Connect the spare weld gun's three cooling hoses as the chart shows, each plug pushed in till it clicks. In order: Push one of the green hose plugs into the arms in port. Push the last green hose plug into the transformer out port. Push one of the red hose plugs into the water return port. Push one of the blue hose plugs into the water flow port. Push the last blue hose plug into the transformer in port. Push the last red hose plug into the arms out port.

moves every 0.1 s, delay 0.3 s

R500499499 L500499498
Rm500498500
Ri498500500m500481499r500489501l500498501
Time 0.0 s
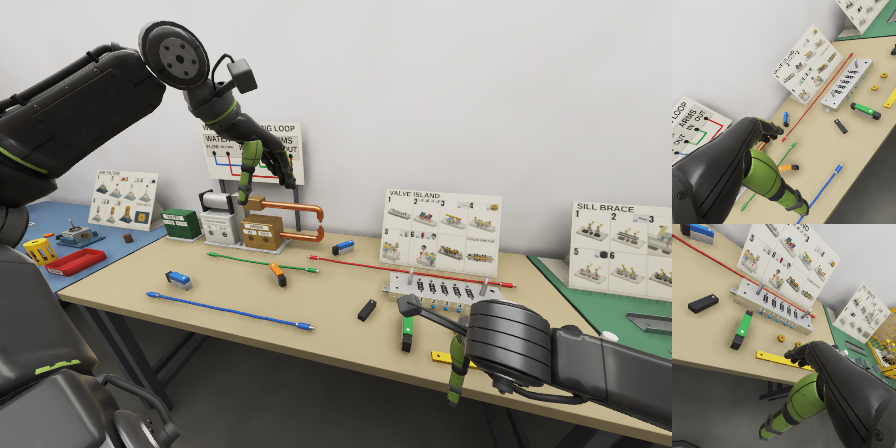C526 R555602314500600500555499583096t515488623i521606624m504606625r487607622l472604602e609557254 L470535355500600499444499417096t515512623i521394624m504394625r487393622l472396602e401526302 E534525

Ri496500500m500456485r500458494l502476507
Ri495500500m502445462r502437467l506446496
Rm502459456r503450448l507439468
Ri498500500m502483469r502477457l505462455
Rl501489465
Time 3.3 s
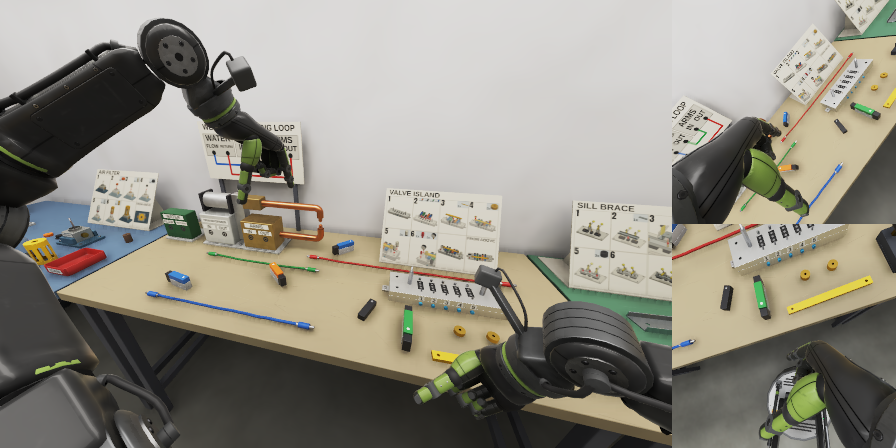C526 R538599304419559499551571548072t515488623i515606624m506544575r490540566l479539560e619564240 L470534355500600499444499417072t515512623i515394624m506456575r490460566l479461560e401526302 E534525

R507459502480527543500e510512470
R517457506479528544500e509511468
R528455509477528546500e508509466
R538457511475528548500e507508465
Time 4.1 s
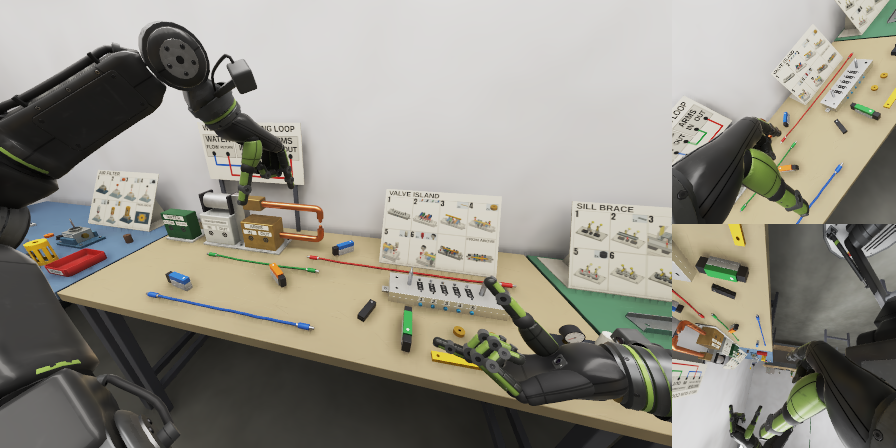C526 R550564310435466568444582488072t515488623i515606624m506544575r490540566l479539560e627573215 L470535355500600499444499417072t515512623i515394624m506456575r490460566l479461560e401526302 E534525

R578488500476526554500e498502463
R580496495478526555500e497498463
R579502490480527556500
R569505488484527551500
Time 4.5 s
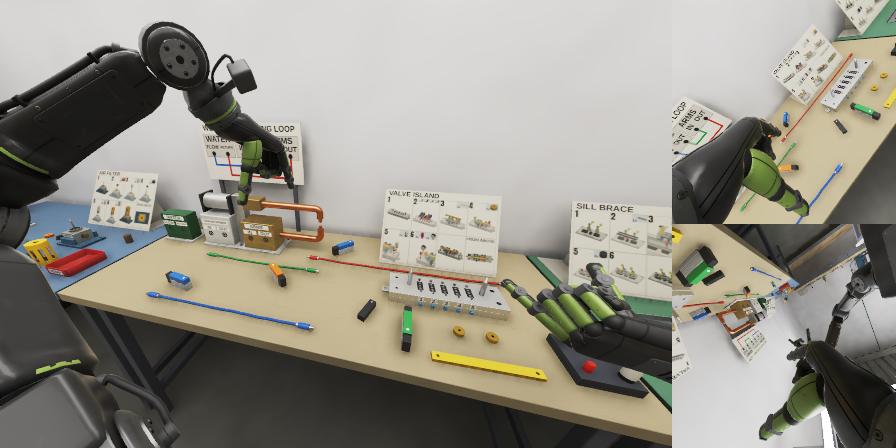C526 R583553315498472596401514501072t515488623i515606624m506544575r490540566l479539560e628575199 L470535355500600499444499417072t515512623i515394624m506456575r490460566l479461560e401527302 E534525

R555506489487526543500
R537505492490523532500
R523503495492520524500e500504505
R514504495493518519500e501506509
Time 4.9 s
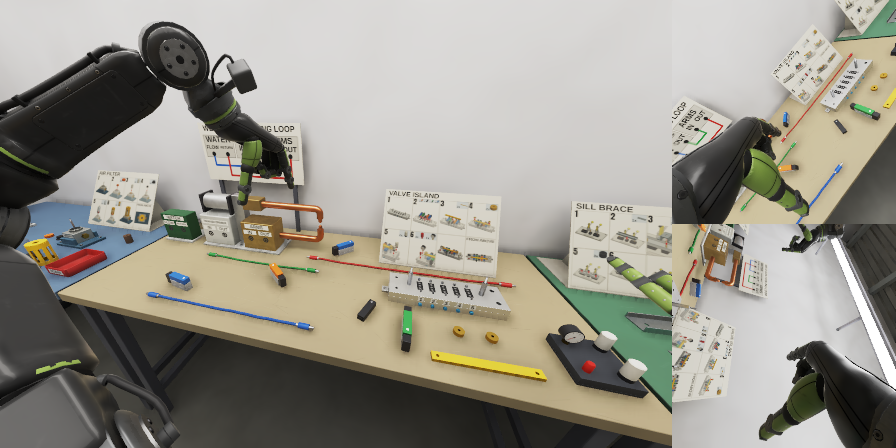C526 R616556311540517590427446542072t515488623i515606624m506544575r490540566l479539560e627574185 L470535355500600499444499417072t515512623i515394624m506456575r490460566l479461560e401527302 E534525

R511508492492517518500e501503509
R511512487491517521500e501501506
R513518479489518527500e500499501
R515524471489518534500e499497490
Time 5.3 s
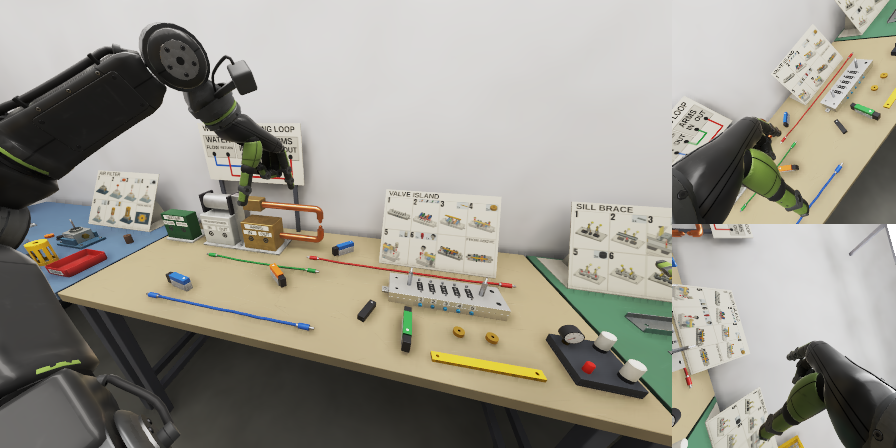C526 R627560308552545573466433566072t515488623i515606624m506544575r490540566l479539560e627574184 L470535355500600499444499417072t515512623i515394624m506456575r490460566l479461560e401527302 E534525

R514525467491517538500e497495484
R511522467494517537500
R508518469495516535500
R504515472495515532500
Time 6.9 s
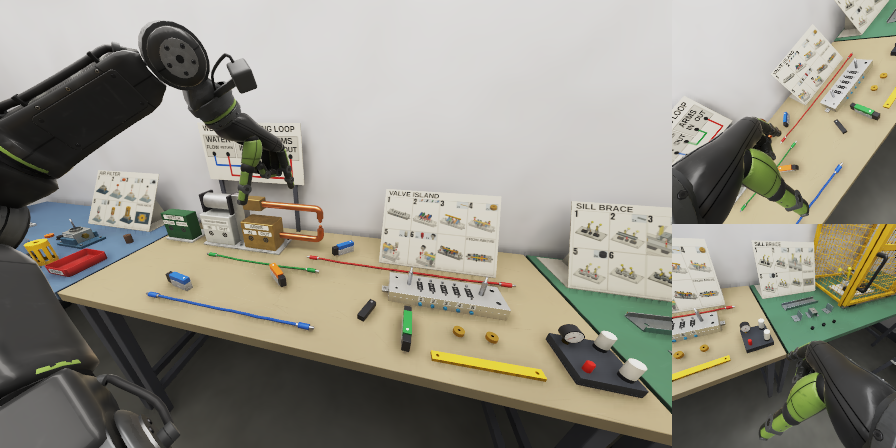C526 R629582269467587536584509554072t515488623i515606624m506544575r490540566l479539560e621565166 L470535355500600499444499417072t515512623i515394624m506456575r490460566l479461560e401527302 E534525

hold
hold
hold
L499500500
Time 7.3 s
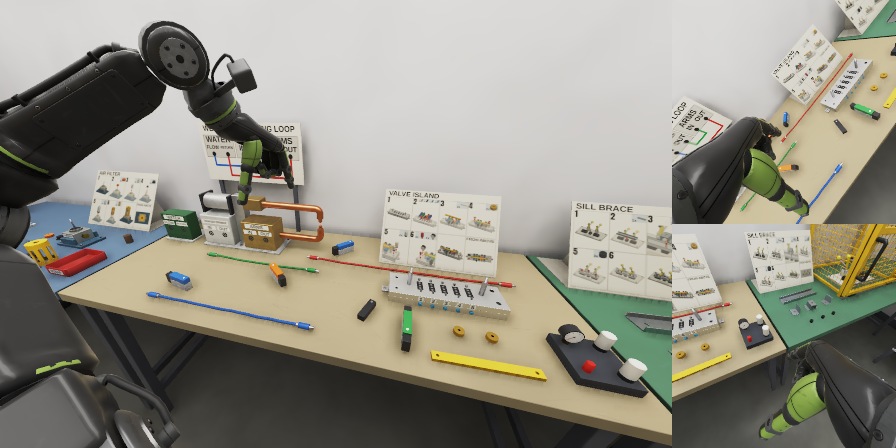C526 R628581268464586536585514551072t515488623i515606624m506544575r490540566l479539560e620564165 L470535355499600499444499417072t515512623i515394624m506456575r490460566l479461560e401527302 E534525

L498502502500499499500
L495506506499498497500
L492510509498496496500e494511501
L489515512497495495500e492514500
L489520515497494493500e491520502
R500500500 L489526518496494491500e490526503
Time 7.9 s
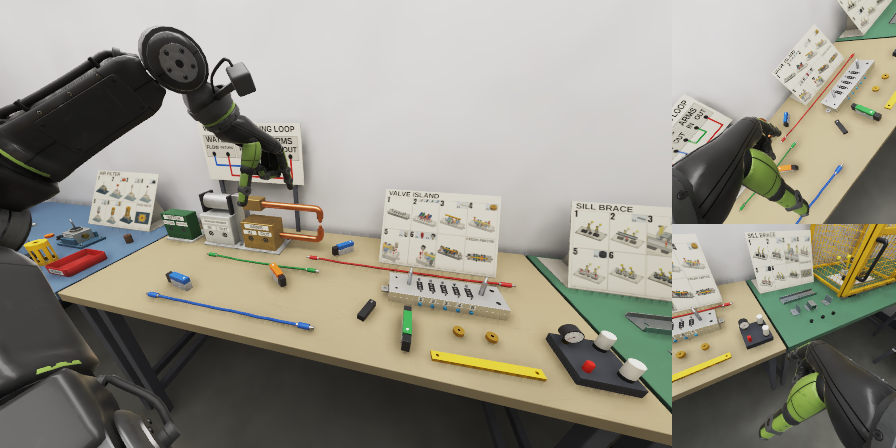C526 R628581268464586536585514552072t515488623i515606624m506544575r490540566l479539560e620564165 L469536356501600499445500416072t515512623i515394624m506456575r490460566l479461560e400528303 E534525

L491531519495494491500e491529505
L494536519494494490500e493533507
L500542519493494490500e495538509
L507547518493495489500e499542512
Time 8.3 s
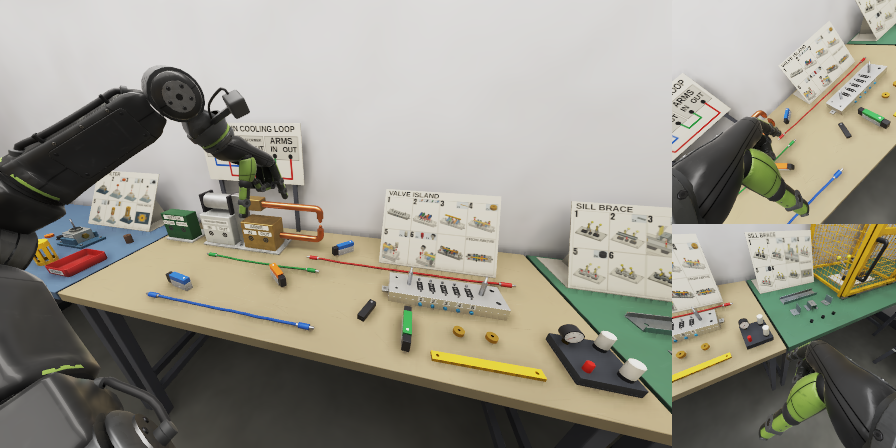C526 R628581268464586536585514552072t515488623i515606624m506544575r490540566l479539560e620564165 L465545362512599494453501412072t515512623i515394624m506456575r490460566l479461560e396537304 E534525

L516549516492496489500e503542514
L527551513492498489500e507543516
Re500502501 L538553510492499490500e515545519
L549552506492500491500e522546522
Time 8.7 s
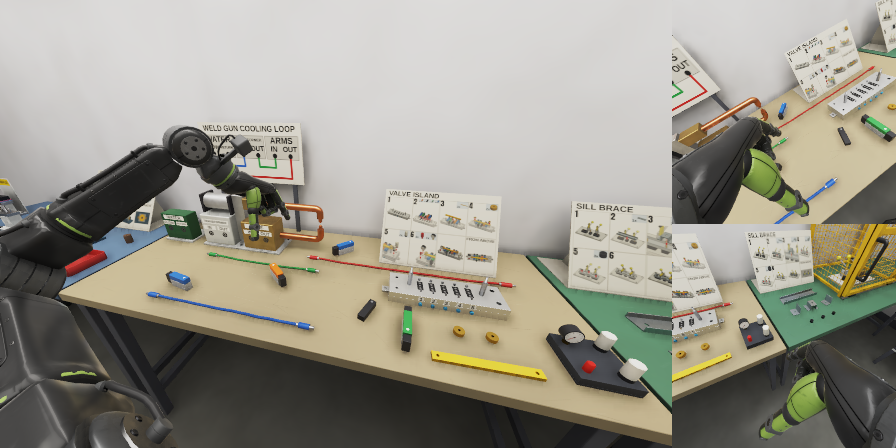C526 R628581268464586536585514552072t515488623i515606624m506544575r490540566l479539560e620564165 L465563370528595486460498408072t515512623i515394624m506456575r490460566l479461560e394553307 E534525

L559547502493502492500e530546524
L564542497494503493500e536541524
L566535494495502495500e540536522
L568529490496502497500e544530521
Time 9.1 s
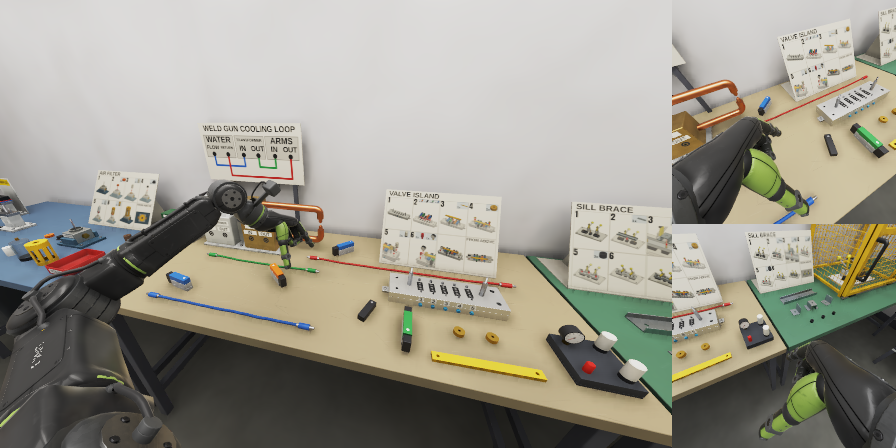C526 R628582268464586536585514551072t515488623i515606624m506544575r490540566l479539560e621565165 L481585374543587475461492408072t515512623i515394624m506456575r490460566l479461560e401573316 E534525

L568522486498503498500e546525519
L569516483499503498500e549521517
L567510480501503499500
L565504476502503499500
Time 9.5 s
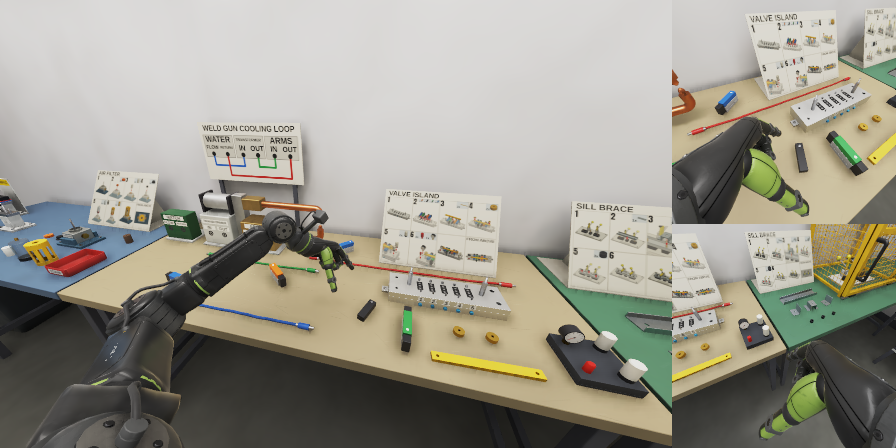C526 R628582268464586536585514551072t515488623i515606624m506544575r490540566l479539560e620565165 L510602372548581465457487411072t515512623i515394624m506456575r490460566l479461560e418589326 E534525

L561500474503503499500
L556497473504503499500e545503507
L550495472505504499500e541500505
L544493473505503499500e537499502
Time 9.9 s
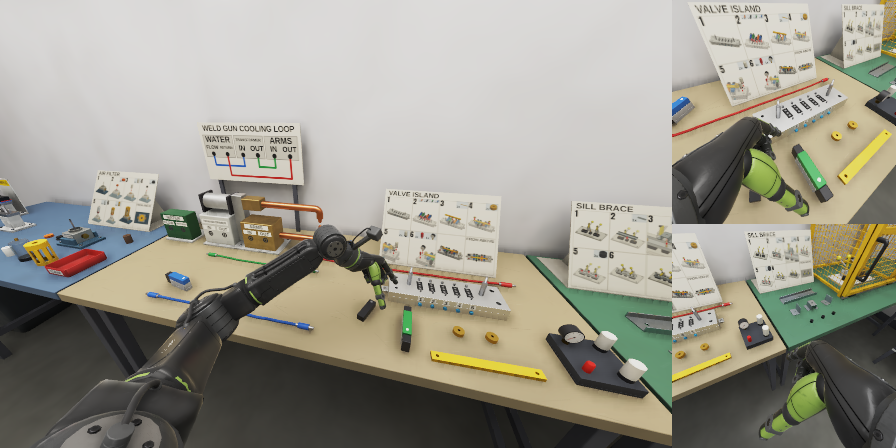C526 R628582268464586536585514551072t515488623i515606624m506544575r490540566l479539560e620565165 L539607363547580463452488413072t515512623i515394624m506456575r490460566l479461560e440597332 E534525

L538492475504503499500e534498501
L531492478504503498500e528497500
L524493481503502499500
L517493485503501499500
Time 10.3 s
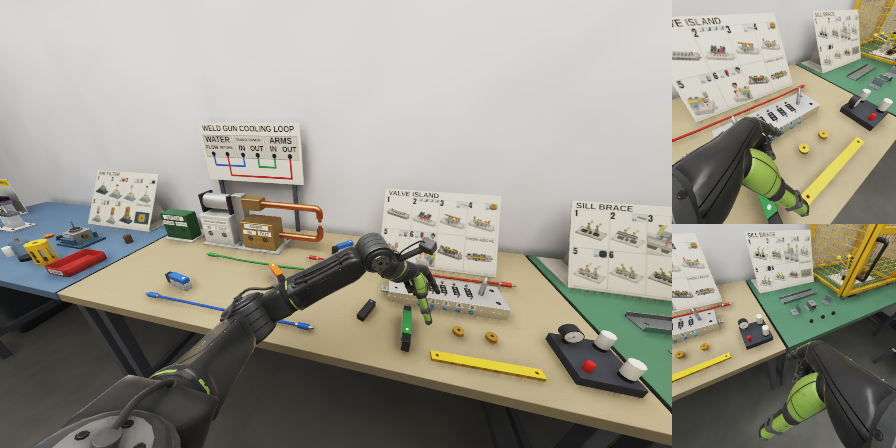C526 R628582268464586536585514551072t515488623i515606624m506544575r490540566l479539560e620565165 L562605352546582466447494415072t515512623i515394624m506456575r490460566l479461560e458597334 E534525

L510496490502501499500
L505497495
L501498498
hold
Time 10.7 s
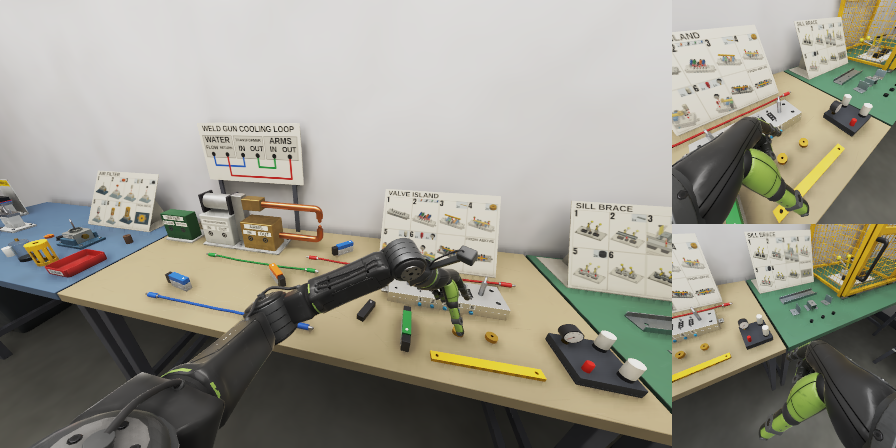C526 R628582268464586536585514551072t515488623i515606624m506544575r490540566l479539560e620565165 L574603344546583468444499417072t515512623i515394624m506456575r490460566l479461560e468596334 E534525

hold
L498499500
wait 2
L497498500
hold
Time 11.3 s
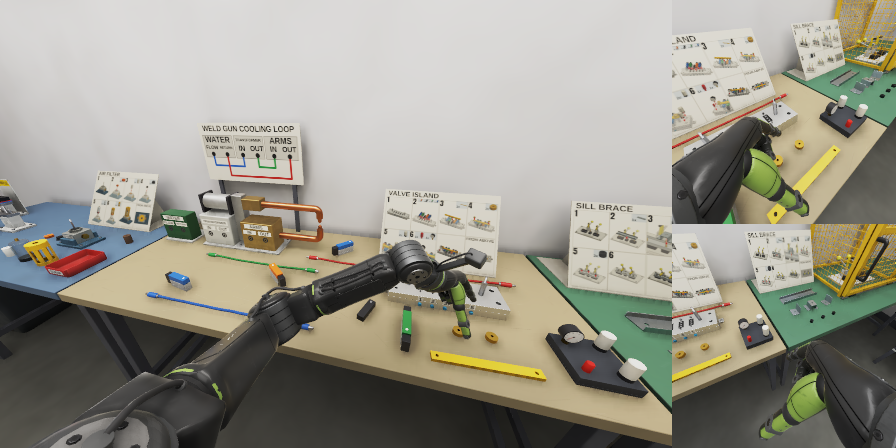C526 R628582268463586536585514552072t515488623i515606624m506544575r490540566l479539560e620565165 L575602343546583468444500417072t515512623i515394624m506456575r490460566l479461560e470596334 E534525

hold
hold
B501502501
B503508506
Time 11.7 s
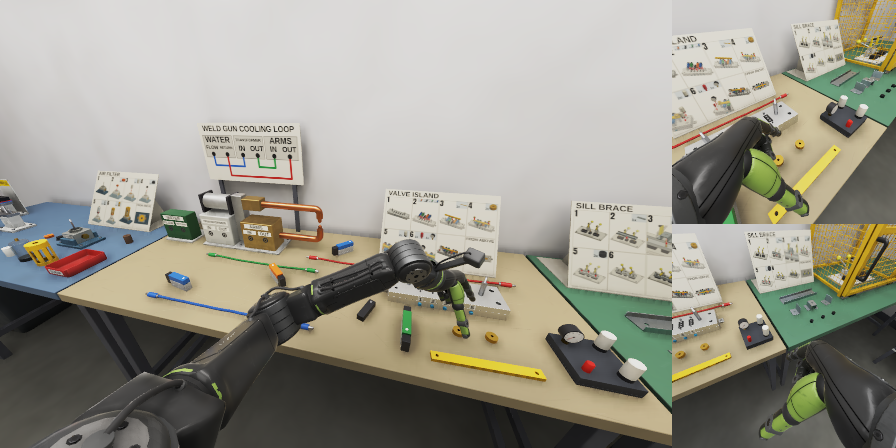C526 R628582268463586536585514552072t515488623i515606624m506544575r490540566l479539560e620565165 L575602343546583468444500417072t515512623i515394624m506456575r490460566l479461560e469596334 E534525

B505519513
B509531521
B512541528
B514549534
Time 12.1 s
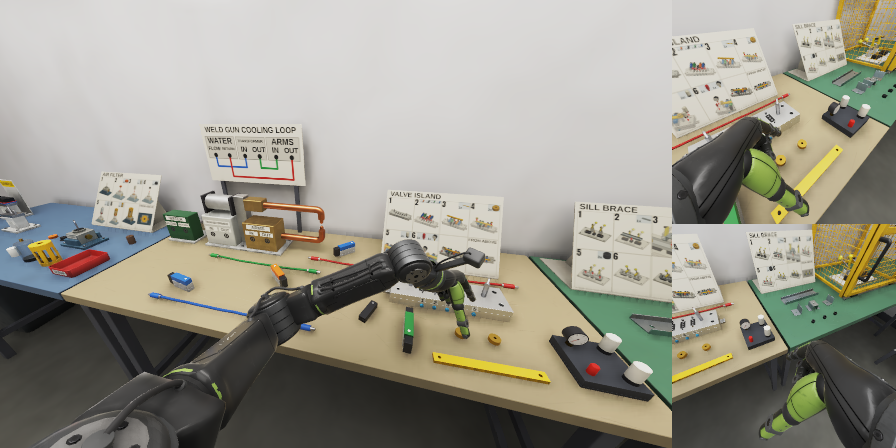C526 R628582268463585537585514551072t515488623i515606624m506544575r490540566l479539560e619565165 L574602343546583469444500417072t515512623i515394624m506456575r490460566l479461560e469596335 E534525

B515556538
B517561541
B517563542
B517562542
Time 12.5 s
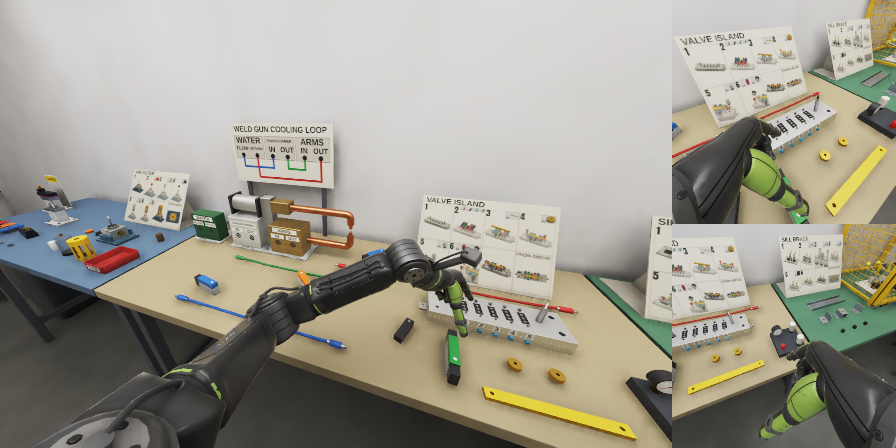C526 R627582269463586536584514552072t515488623i515606624m506544575r490540566l479539560e621566162 L574602343546583468444500417072t515512623i515394624m506456575r490460566l479461560e472596332 E534525

L499498498 B516561541
B515556539
B513549534
B512541529
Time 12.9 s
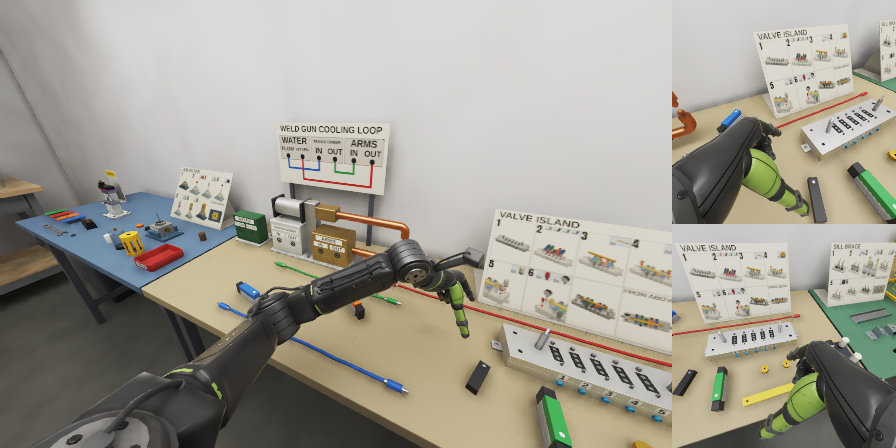C526 R628582268464586536585514552072t515488623i515606624m506544575r490540566l479539560e621565160 L575602343546583468444500417072t515512623i515394624m506456575r490460566l479461560e473596331 E534525

B509532522
B506521514
B503510506
hold
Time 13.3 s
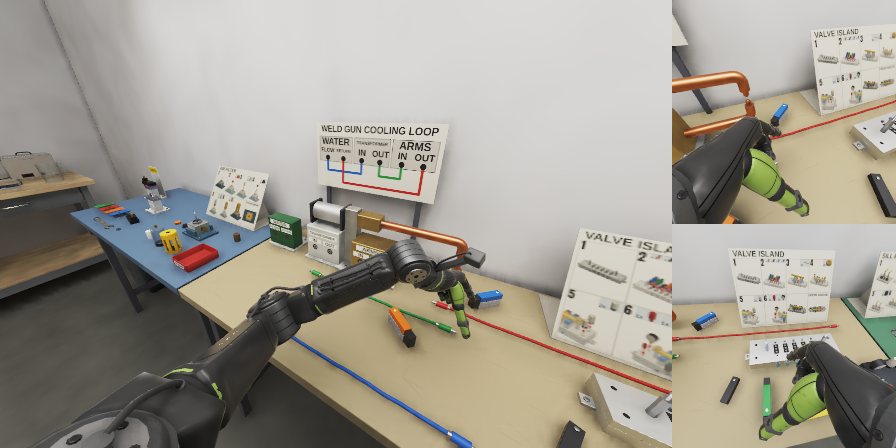C526 R628581267464586536585514551072t515488623i515606624m506544575r490540566l479539560e621565161 L575602342546583468444500417072t515512623i515394624m506456575r490460566l479461560e472596332 E534525

hold
hold
hold
hold
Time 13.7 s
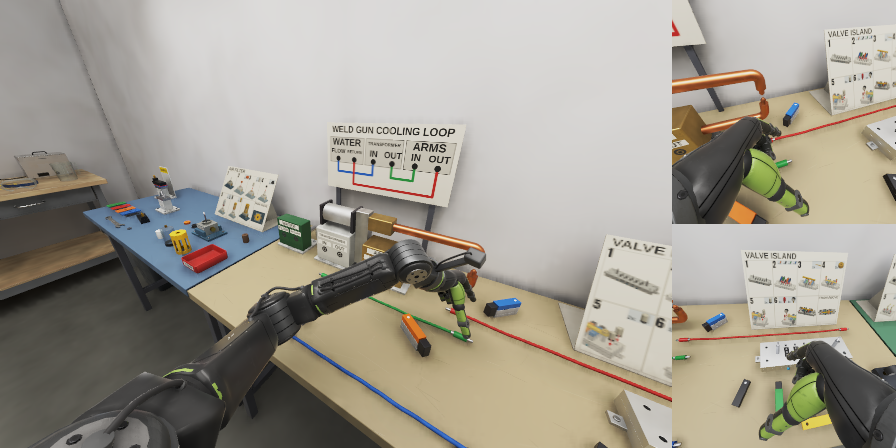C526 R628582267464586536585514551072t515488623i515606624m506544575r490540566l479539560e620565165 L575602342546583468444500417072t515512623i515394624m506456575r490460566l479461560e470596334 E534525

hold
hold
hold
hold
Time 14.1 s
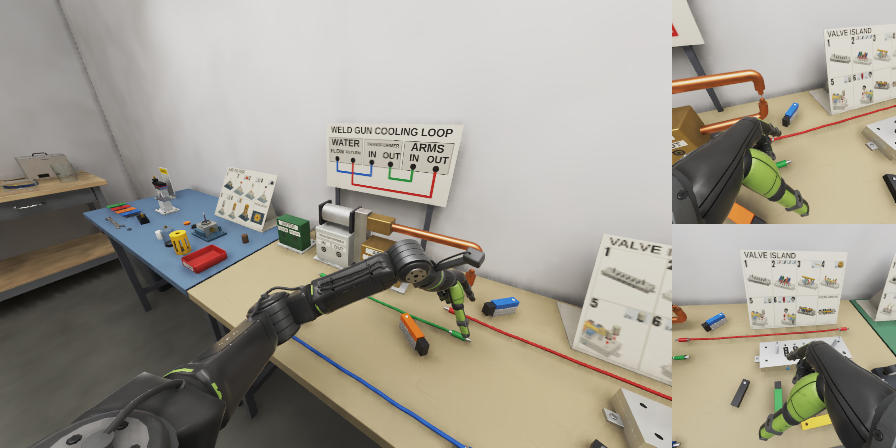C526 R628582268463586536585514552072t515488623i515606624m506544575r490540566l479539560e620565165 L575602343546583468444500417072t515512623i515394624m506456575r490460566l479461560e469596334 E534525

L499501502t500497501i500503501
L500504505t500488501i500511501
L501506507i500511501
L502507508t500489500i500513497
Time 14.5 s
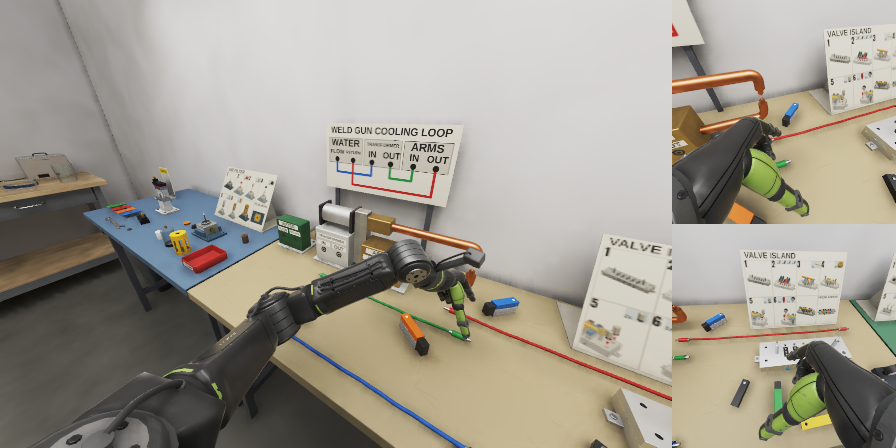C526 R628582268463586536585514551072t515488623i515606624m506544575r490540566l479539560e620565165 L575602343546583468444500417072t515512623i515395624m506456575r490460566l479461560e469596334 E534525

L502508508t500491495i500513488
L502509508t500489489i500514483
L501509507t501488483i501511486
L501509507t501490487i501510494
